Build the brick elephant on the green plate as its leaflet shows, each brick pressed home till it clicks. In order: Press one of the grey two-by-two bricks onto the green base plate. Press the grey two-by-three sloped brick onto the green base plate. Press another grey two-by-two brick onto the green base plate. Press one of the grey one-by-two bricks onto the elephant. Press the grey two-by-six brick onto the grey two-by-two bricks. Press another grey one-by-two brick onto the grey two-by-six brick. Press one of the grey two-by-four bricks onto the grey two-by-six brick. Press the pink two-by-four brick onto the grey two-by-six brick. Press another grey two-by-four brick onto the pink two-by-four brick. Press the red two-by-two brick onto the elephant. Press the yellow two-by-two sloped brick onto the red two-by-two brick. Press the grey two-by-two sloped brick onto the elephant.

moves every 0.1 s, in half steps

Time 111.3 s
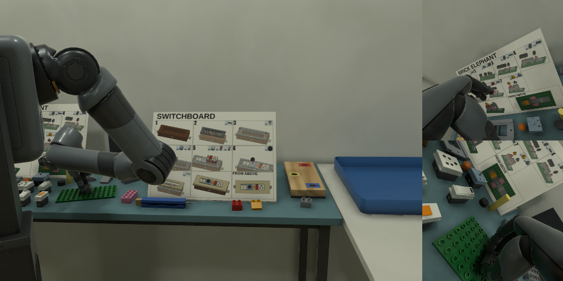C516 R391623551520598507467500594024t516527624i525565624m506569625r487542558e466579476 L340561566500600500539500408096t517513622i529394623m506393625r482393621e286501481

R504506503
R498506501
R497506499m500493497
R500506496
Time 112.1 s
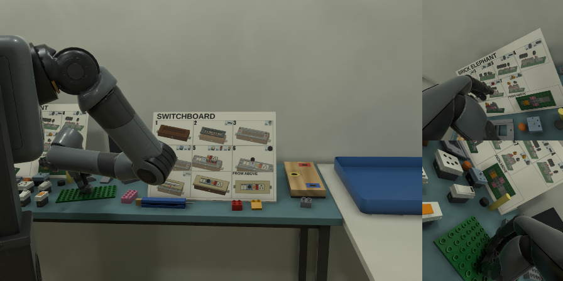C516 R392624551519598507467500594020t517529623i525561623m506570625r487542558e466579476 L340561566500600500539500408096t517513622i529394623m506393625r482393621e286501481

R501510502m500473488
R503514501r500501498
R502518499m500472487
R504520498t504536483i499492497
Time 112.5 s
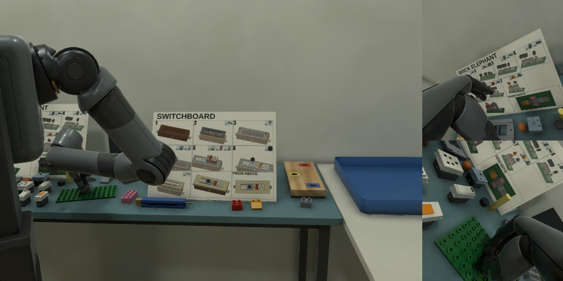C516 R391624551519598508467499594017t517531623i525558623m506570625r486543557e466579475 L340560566500600500539500408096t517513622i529394623m506393625r482393621e286501481

R504524498t504535484m500473488
R504528498i500493498m500474489
R505532497i499489496m500477492
R502502504498500501500
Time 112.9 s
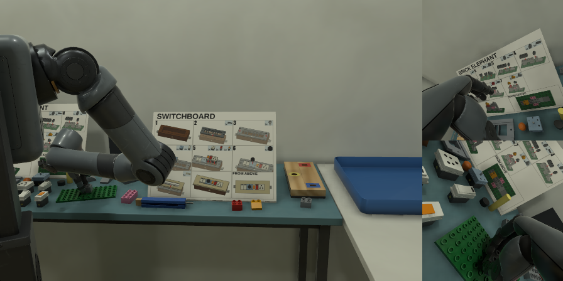C516 R391624551519598509467498594017t517531622i525558623m506571625r486543556e466579475 L340560566500600500539500408096t517513622i529394623m506393625r482393621e286501481

hold
hold
Rt505533485m500475490
hold
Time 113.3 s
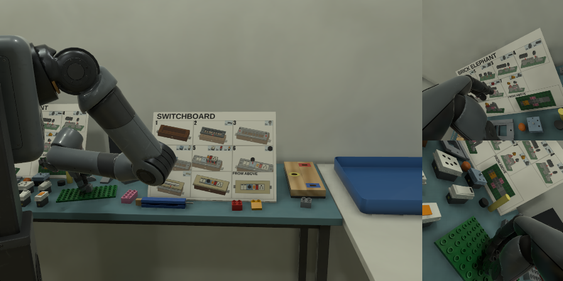C516 R391624551519598508467499594016t516532622i524557623m506572626r486543556e466579475 L340561566500600500539500408096t517513622i529394623m506393625r482393621e286501481

hold
R503500496497500499500t505531486i499491496
R504494494t504529487i499492496m500476490
R504494495t504526489i500494497m500478491
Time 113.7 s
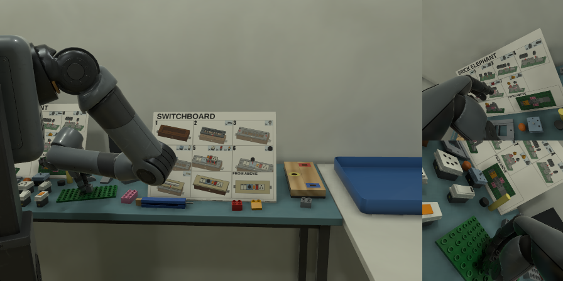C516 R392624551519598507467500594016t517532622i524557623m506572626r486543556e466579475 L340561567500600500539500408096t517513622i529394623m506393625r482393621e286501481

Rt503519493i500497499m500481493
hold
hold
Rt502520493
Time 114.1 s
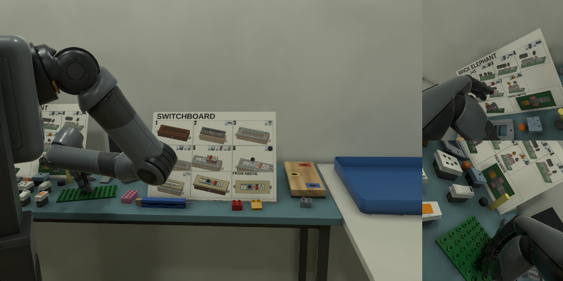C516 R392623550519598507467500594017t517532622i525558623m506572626r486543556e467579475 L340561567500600500539500408096t517513622i529394623m506393625r482393621e286501481

R498500496505496504500
R499500494509494509500
Rt502522493
R502504499
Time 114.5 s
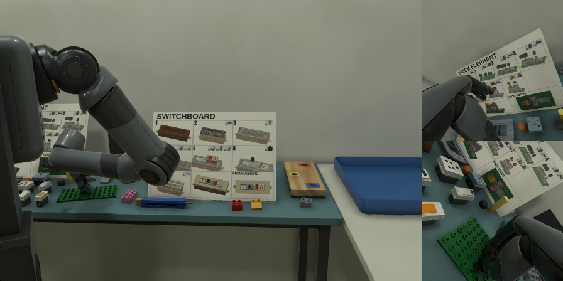C516 R392623550515598512464495593017t517532623i524558623m506572626r486543556e469578472 L340561566500600500539500408096t517513622i529394623m506393625r482393621e286501481

R502506504t503522492m500480493
R504506503
Rt502521492m500481493
R502502495t503522491i500496498m500480492
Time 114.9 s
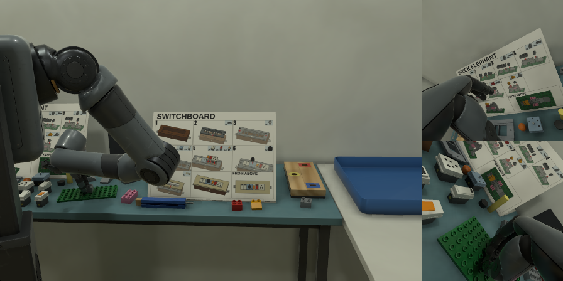C516 R392624550515598512464495593017t517532623i525558623m506572626r486543556e469578472 L340561567500600500539500408096t517513622i529394623m506393625r482393621e286501481

R499502494t502521492
R495502496
R496502500
R497504504t503523491
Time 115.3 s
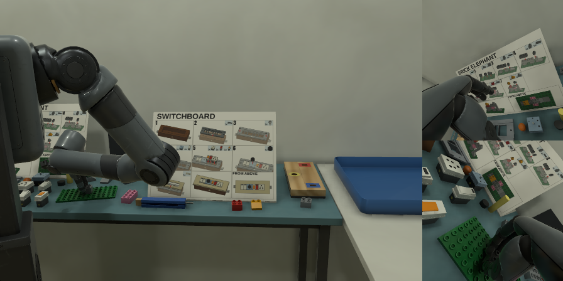C516 R392624550515598512464495593017t517532623i525558622m506572626r486543556e469578472 L340561567500600500539500408096t517513622i529394623m506393625r482393621e286501481

R500504504t503527489i500494498m500478491
R504506503t504531486i499492497m500476490
R504508500t505535483i499490496m500474489
R504512498500500500500
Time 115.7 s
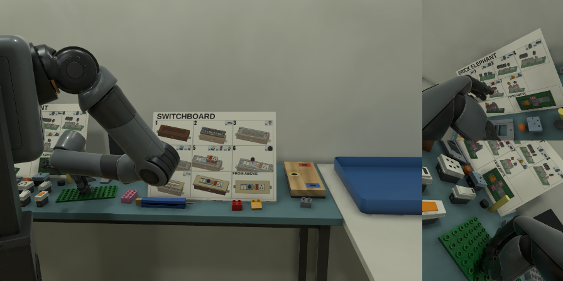C516 R392624550515598512464494593016t517532623i524557622m506572626r486543556e469578472 L340561566500600500539500408096t517513622i529394623m506393625r482393621e286501481

R504516498t504533484
R504516498t504532485i499491497m500474489
R505520497
R505524497t504530486i499492497
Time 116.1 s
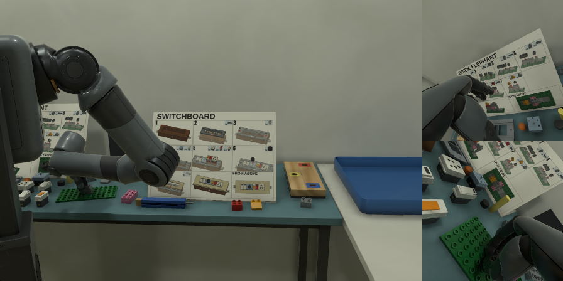C516 R392625550515598513464493593015t517533622i524557622m506573626r486543556e469578472 L340560566500600500539500408096t517513622i529394623m506393625r482393621e286501481

R505528497m500476491
R505532497
R502502504498500501500t504529487
hold
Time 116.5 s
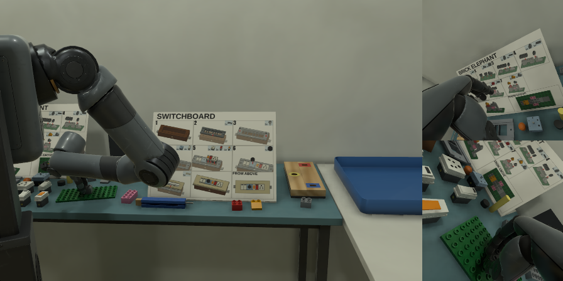C516 R392625549515598512464494593015t516534622i524557622m506574626r486543556e469578471 L340561566500600500539500408096t517513622i529394623m506393625r482393621e286501481

hold
hold
hold
hold
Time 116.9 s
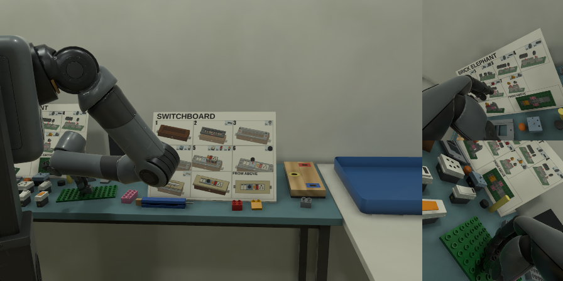C516 R392625550515598513464493593015t516534622i524557622m506574626r486543556e469578471 L340561566500600500539500408096t517513622i529394623m506393625r482393621e286501481

R503498501497500499500
R504492500
hold
hold
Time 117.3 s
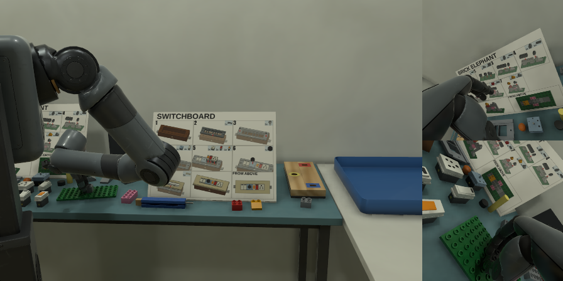C516 R392624550515598511464495593015t516534622i524557622m506574626r486543556e469578472 L340561567500600500539500408096t517513622i529394623m506393625r482393621e286501481

R500498500
Rt504526489i500494497m500477491
Rt503519493i500498499m500480494
hold
R500498500t503520493i500497499
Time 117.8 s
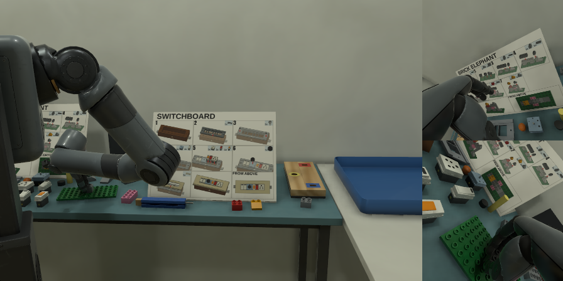C516 R392624550515598511464495593016t516533622i524557622m506574626r486543556e469578472 L340561567500600500539500408096t517513622i529394623m506393625r482393621e286501481

R503494501500502500500t503521492m500480493
hold
R501500502
R502504504
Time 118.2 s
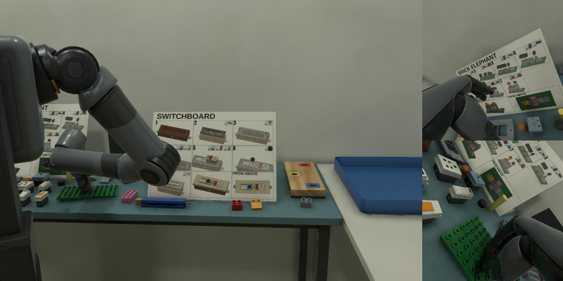C516 R393623550515598511465495593016t517533622i524557622m506574626r486543556e469578472 L340561567500600500539500408096t517513622i529394623m506393625r482393621e286501481

R502504504t503522492m500479493
R503502501
R503502496
R500502496
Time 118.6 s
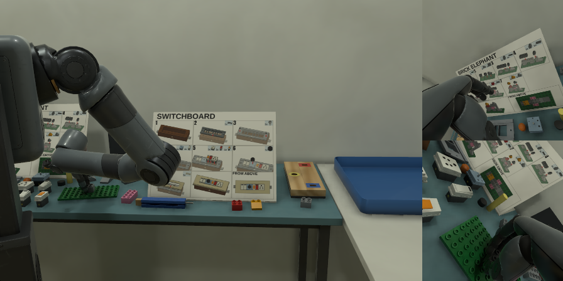C516 R393624551515598511465495593016t517533622i524557622m506574626r486543556e469578472 L340561567500600500539500408096t517513622i529394623m506393625r482393621e286501481

R497500495
R495500498
R496502502
R500502504
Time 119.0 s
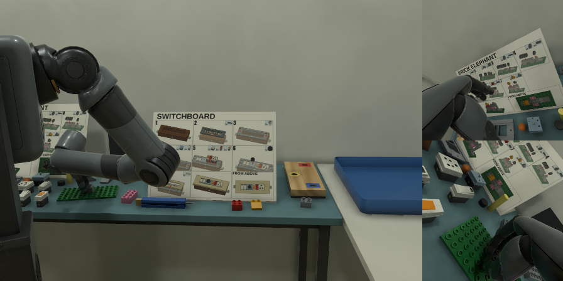C516 R393624550515598511465495593016t517533622i524557622m506573626r486543556e469578472 L340561567500600500539500408096t517513622i529394623m506393625r482393621e286501481

R501502502
R502504499
R503508496
R503510496
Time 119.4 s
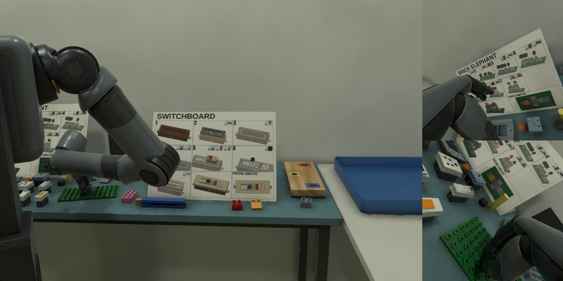C516 R393625550515598512465494593016t517533622i524557622m506574626r486543556e469578471 L340561567500600500539500408096t517513622i529394623m506393625r482393621e286501481

R503514496t503524490i500495498m500478492
R502516495t503527488i500493497m500476491
R504520494t504531486i499492497m500474490
R504524494t504531485
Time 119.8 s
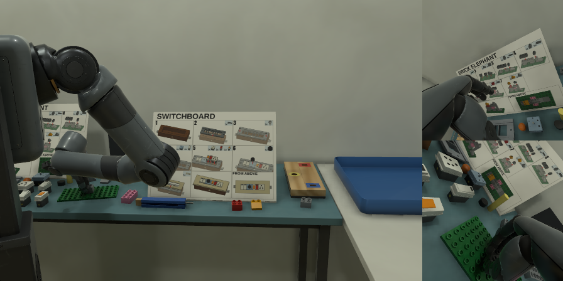C516 R393625550515598513465493593015t516534622i524557622m506574626r486543556e469578471 L340561566500600500539500408096t517513622i529394623m506393625r482393621e286501481

R504528494i499491496m500473489
R504530495t505530486m500473490
R499502503498500501500
R501502502
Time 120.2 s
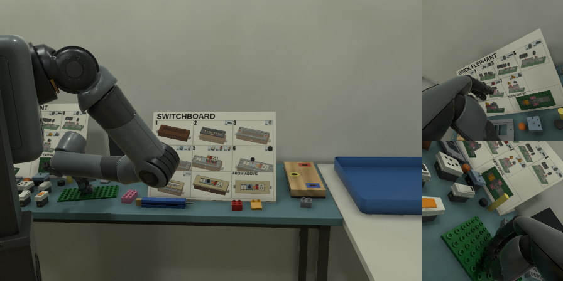C516 R393625550515598512465493593014t516535622i524556622m506575626r486543556e469578471 L340561566500600500539500408096t517513622i529394623m506393625r482393621e286501481

hold
R502502499
hold
hold
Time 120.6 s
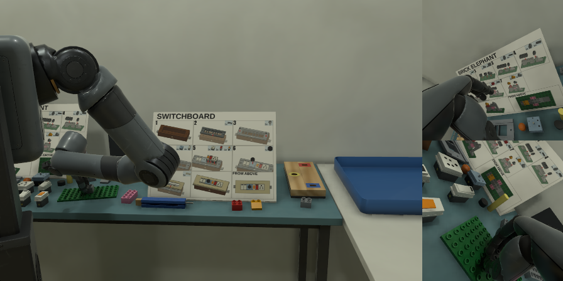C516 R393625550515598513465493593014t516535622i524556622m506575626r486543556e469578471 L340561566500600500539500408096t517513622i529394623m506393625r482393621e286501481

R503498501497500499500
R503494501
R501492502t504527488i500494498m500475491
Rt503520492i500498499m500478493
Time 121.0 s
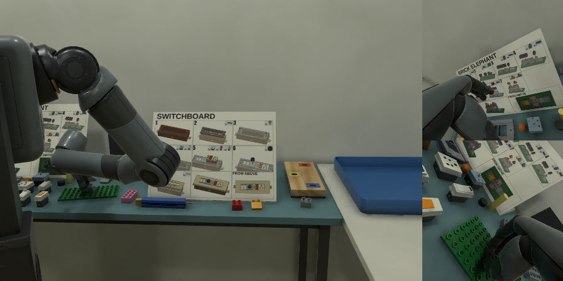C516 R393624550515598511465494593014t516535622i524556622m506575626r486543556e469578471 L340561567500600500539500408096t517513622i529394623m506393625r482393621e286501481

R500498500t503519493m500479493
Rt503519493
hold
R503496501500502500500
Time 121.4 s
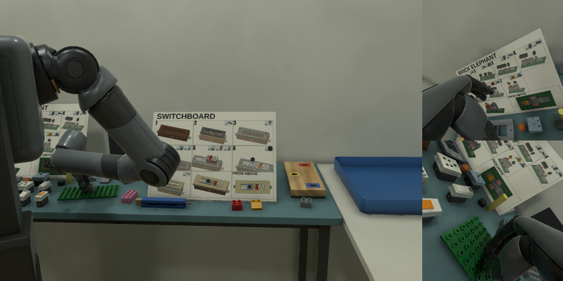C516 R393624550515598511465494593015t516534622i524556622m506575626r486543556e469578471 L340561567500600500539500408096t517513622i529394623m506393625r482393621e286501481

R503494501500504500500t503521491i500497499
R501498502500504500500
R499502503
R501504502t503522491i500496499m500477492
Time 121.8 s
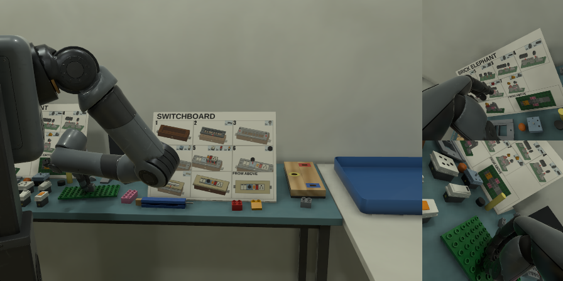C516 R394623551515598511467495594015t516534622i524557622m506575626r486543556e468578471 L340561567500600500539500408096t517513622i529394623m506393625r482393621e286501481

R501504502t503523491
R504502498
R503500496
R498500496t503522491m500478492
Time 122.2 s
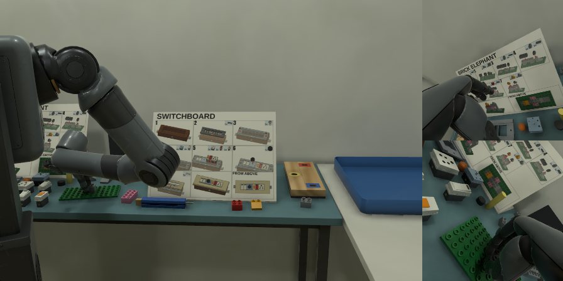C516 R394624551515598511467495594015t516534622i524556622m506575626r486543556e469578471 L340561567500600500539500408096t517513622i529394623m506393625r482393621e286501481

R495500498
R496500500t503521492i500497499m500479493
R497502504
R501502502
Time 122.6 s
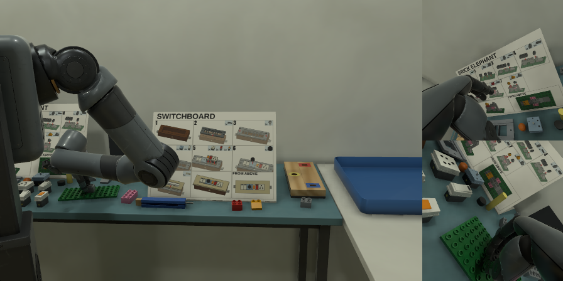C516 R393624551515598511467495594015t516534622i524556622m506575626r486543556e468579471 L340561567500600500539500408096t517513622i529394623m506393625r482393621e286501481

R502502499
R504506498t503520492i500498499
R503510496
R503512496t503522492i500497499m500478493
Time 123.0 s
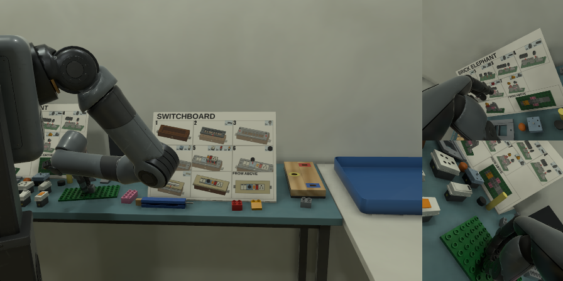C516 R393625551515598512467494594015t516534622i524557622m506575626r486543556e468578471 L340561566500600500539500408096t517513622i529394623m506393625r482393621e286501481

R503516496t503526489i500494498m500476491
R503518496t504530486i499492497m500474490
R504522495t505531485m500473490
R504526495
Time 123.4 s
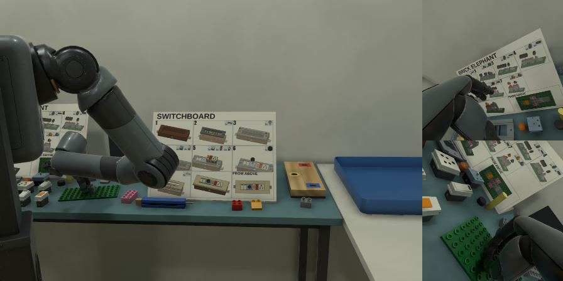C516 R393625551515598513467493594014t516535622i524556622m506575626r486543556e468579470 L340560566500600500539500408096t517513622i529394623m506393625r482393621e286501481

R504530495t505530486i499492496m500472489
R501502502500500500500t505529486
R501502502497500499500
hold
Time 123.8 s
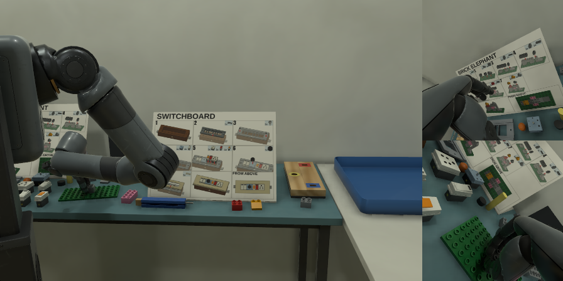C516 R393625550515598513467493594014t516535622i524555621m506575626r486543556e468579470 L340561566500600500539500408096t517513622i529394623m506393625r482393621e286501481

hold
hold
hold
R502502499t505528488i500494498m500475491
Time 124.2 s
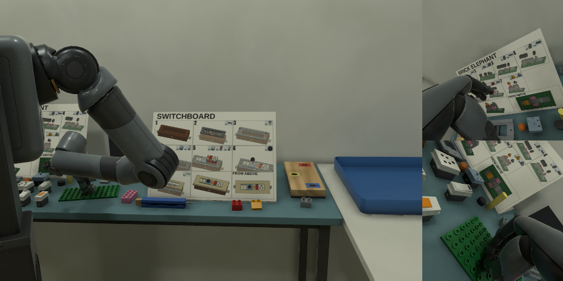C516 R393625551515598512467493594014t516535622i524555621m506575626r486543556e468579470 L340561566500600500539500408096t517513622i529394623m506393625r482393621e286501481

R502500499t502514495i500497499m500487497
Rt500499500i500500499m500499500
R500498500i500501500m500501500
R500496500496500502500t500499500i500502500m500501500
R500488500493500508500t500499500i500503501m500502500
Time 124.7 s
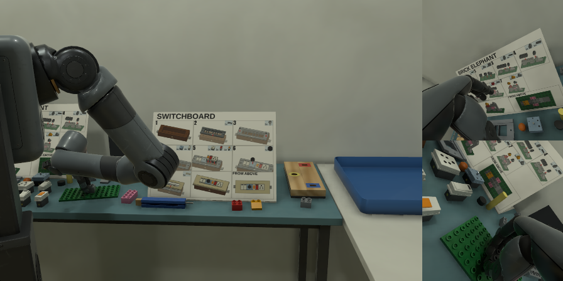C516 R394625550515598511467495594018t516533622i524557621m506577627r486543556e468579470 L340561567500600500539500408096t517513622i529394623m506393625r482393621e286501481

R503478501488500515500t500497500i500504501m500502500
R504472503485500519500t501486501i501514502m500507498r500498504
R505472504487500518500t501498502i500505503m500493498r500497510
R508482507492500511500t501502501i500501502m500492498
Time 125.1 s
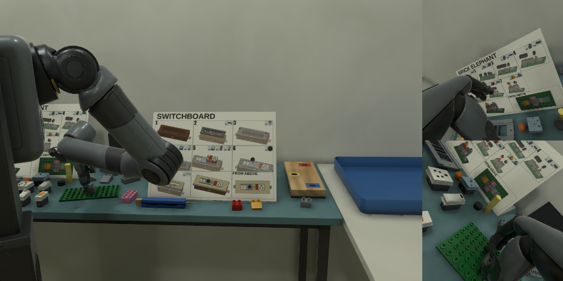C516 R394619551502600502467499595033t516524623i525567624m506580625r487541561e471577471 L340561567500600500539500408096t517513622i529394623m506393625r482393621e286501481

R511492512t501505500i500497500m500494499
R513498516t500505500i499494500m500494500r500500502
R513500516
R507504510t500503500i500495500m500495500
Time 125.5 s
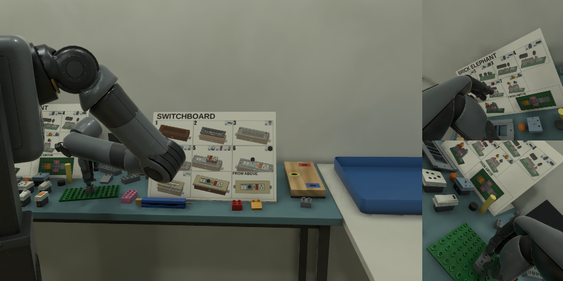C516 R396618554501600500467500595018t517531624i525561625m506570625r487540567e472575472 L340561567500600500539500408096t517513622i529394623m506393625r482393621e286501481

R502506504t500504500i499494500m500495500
R500504500t500504500i499494500m500495500
Rt500504500i499494500m500495500
Rt500504500i500495500m500495500
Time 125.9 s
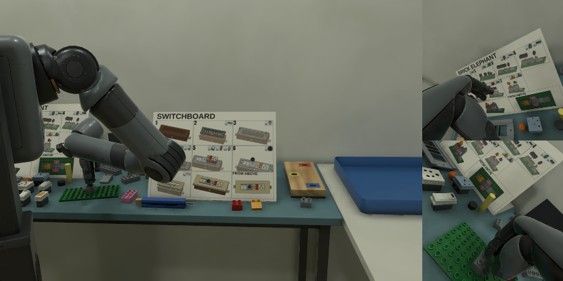C516 R397619554501600500467500595008t517535624i524554625m506564625r487540567e472576472 L340561567500600500539500408096t517513622i529394623m506393625r482393621e286501481

Rt500504500m500495500
R500502500t500504500i500498499m500495500
R500510500t500505500m500494500
R501518497m500494500
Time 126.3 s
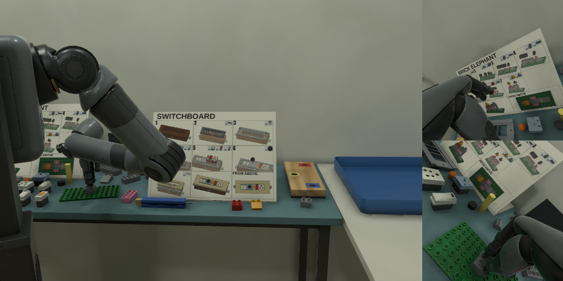C516 R397619554501600501467500595000t516539624i524552625m506558625r487540567e472576472 L340561566500600500539500408096t517513622i529394623m506393625r482393621e286501481

R501524497m500494500
R503522496t501507497i500496498m500496498
R504522494t502509497i500497499r500500499
R504524494t502509497i500496499r500500498
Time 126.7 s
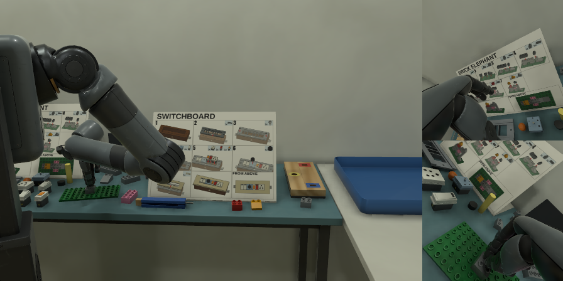C516 R396620555500600502467498595000t516541623i524551624m506555625r487540566e472576471 L340561566500600500539500408096t517513622i529394623m506393625r482393621e286501481

R504526494t502509497m500497498r500500497
R503526496t502511496i500496498m500496498
R501528493t502507498i500498499m500498499r500501498
R501528488r500501499
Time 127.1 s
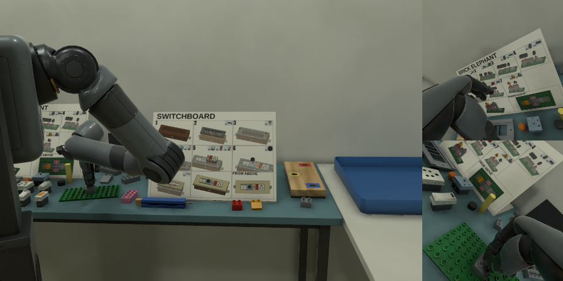C516 R396620555500600502467498595000t515542623i524550624m506553624r487540563e472576471 L340561566500600500539500408096t517513622i529394623m506393625r482393621e286501481

R504526487495500498500m500499500
R507528487r500500501
R509528491m500498499
R508528494
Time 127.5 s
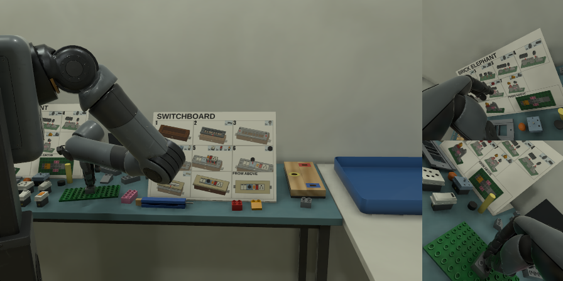C516 R397620554499600503467497595000t516542623i524551624m506555624r487541564e472576470 L340561566500600500539500408096t517513622i529394623m506393625r482393621e286501481

R504528495
R503528496t502507498i500496499
R502528495t502508497m500498499r500500499
Rt502509497i500496499
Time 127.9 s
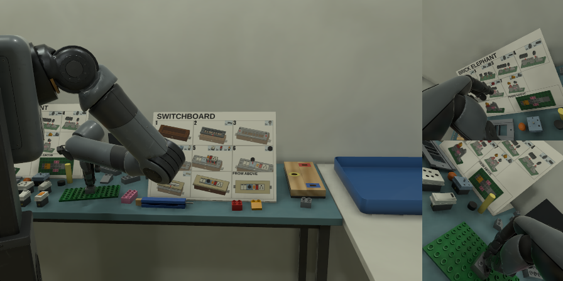C516 R397620555499600502468498595000t515542623i524550624m506553623r487541563e472576471 L340560566500600500539500408096t517513622i529394623m506393625r482393621e286501481

Rt503511496i500496498m500497499
Rt503512496i500495498
R502526495
R501514497t502506498i500500499m500501500
R502502499t502495500i501509501m500507501r500499502
R500496500t502488500i501510500m500511501r500499504
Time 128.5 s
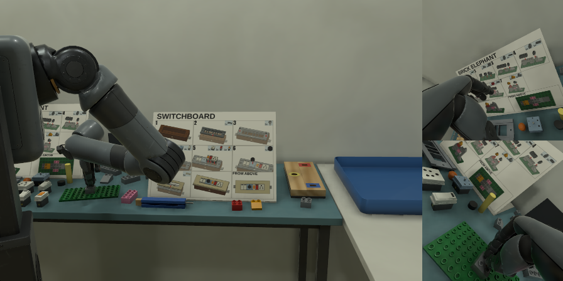C516 R397620554500600501468499595000t515542623i524551624m506553623r487541563e472576471 L340561566500600500539500408096t517513622i529394623m506393625r482393621e286501481

R498494501i501513501
R500494500i501508500
R502492499t500496500
R500482500500504500500i500501500
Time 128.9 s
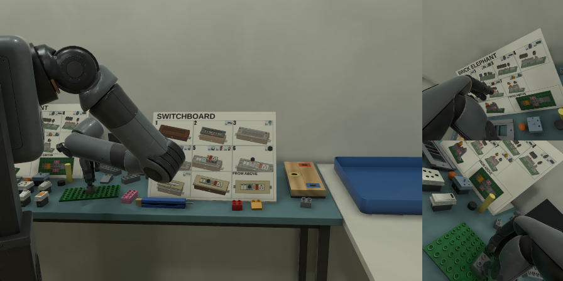C516 R397619555501600500467500595017t517530623i525564624m506564624r487540567e472576472 L340561566500600500539500408096t517513622i529394623m506393625r482393621e286501481

R500474504500512500500t500497500i500502500m500503500
R502472517499536503500t500495500i500505500m500505500
R506476529498560505500t500497500i500503500m500503500
R508486534501576506500t500493500i501507500m500507500
